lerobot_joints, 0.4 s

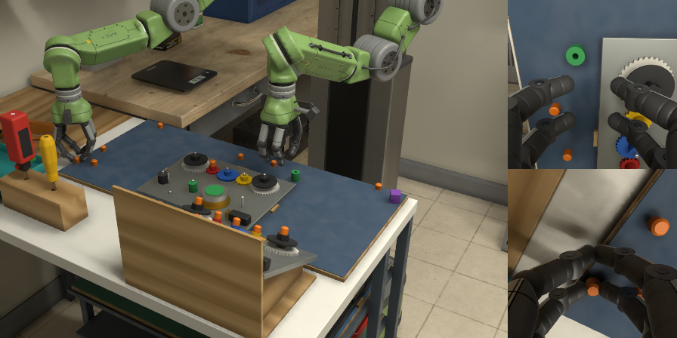R joints 14 55 -7 39 147 105 1, 657 -337 29, 0 0 -100, -67 75 0, 0, tips 18 -3 146, 18 8 147, -18 12 146, -18 -12 146. L joints -13 -23 58 79 120 148 -41, 429 114 81, 1 -1 -100, 99 11 1, 30, tips 18 23 146, 18 -23 146, -18 -23 146, -18 23 147. Torso joints 789. Base. Camera 1470 883 793, -67 -54 -50, -63 78 -1
{"right_j1.pos": 13.7, "right_j2.pos": 55.1, "right_j3.pos": -6.8, "right_j4.pos": 38.7, "right_j5.pos": 147.0, "right_j6.pos": 105.0, "right_j7.pos": 1.4, "right_grip.pos": 0, "right_thumb_x.pos": 18.4, "right_thumb_y.pos": -3.2, "right_thumb_z.pos": 146.3, "right_index_x.pos": 18.4, "right_index_y.pos": 7.6, "right_index_z.pos": 146.6, "right_middle_x.pos": -18.4, "right_middle_y.pos": 12.4, "right_middle_z.pos": 146.2, "right_ring_x.pos": -18.4, "right_ring_y.pos": -12.2, "right_ring_z.pos": 146.2, "left_j1.pos": -13.2, "left_j2.pos": -23.4, "left_j3.pos": 58.5, "left_j4.pos": 78.6, "left_j5.pos": 120.0, "left_j6.pos": 148.4, "left_j7.pos": -40.7, "left_grip.pos": 24, "left_thumb_x.pos": 18.0, "left_thumb_y.pos": 22.5, "left_thumb_z.pos": 146.4, "left_index_x.pos": 18.4, "left_index_y.pos": -23.4, "left_index_z.pos": 146.3, "left_middle_x.pos": -18.4, "left_middle_y.pos": -22.6, "left_middle_z.pos": 146.2, "left_ring_x.pos": -18.4, "left_ring_y.pos": 22.9, "left_ring_z.pos": 146.7, "t1.pos": 788.7, "forward.pos": 0.0, "left.pos": 0.0, "turn_left.pos": 0.0}

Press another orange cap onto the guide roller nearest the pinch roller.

{"right_j1.pos": 13.6, "right_j2.pos": 55.2, "right_j3.pos": -6.9, "right_j4.pos": 38.7, "right_j5.pos": 147.0, "right_j6.pos": 104.8, "right_j7.pos": 1.5, "right_grip.pos": 0, "right_thumb_x.pos": 18.4, "right_thumb_y.pos": 6.8, "right_thumb_z.pos": 141.2, "right_index_x.pos": 18.4, "right_index_y.pos": -7.9, "right_index_z.pos": 139.1, "right_middle_x.pos": -18.4, "right_middle_y.pos": -2.4, "right_middle_z.pos": 139.6, "right_ring_x.pos": -18.4, "right_ring_y.pos": 2.6, "right_ring_z.pos": 139.9, "left_j1.pos": -6.9, "left_j2.pos": -28.0, "left_j3.pos": 55.5, "left_j4.pos": 83.3, "left_j5.pos": 123.5, "left_j6.pos": 143.6, "left_j7.pos": -43.3, "left_grip.pos": 24, "left_thumb_x.pos": 18.0, "left_thumb_y.pos": 22.6, "left_thumb_z.pos": 146.3, "left_index_x.pos": 18.4, "left_index_y.pos": -23.3, "left_index_z.pos": 146.3, "left_middle_x.pos": -18.4, "left_middle_y.pos": -22.5, "left_middle_z.pos": 146.2, "left_ring_x.pos": -18.4, "left_ring_y.pos": 22.2, "left_ring_z.pos": 146.6, "t1.pos": 788.7, "forward.pos": 0.0, "left.pos": -0.1, "turn_left.pos": 0.0}
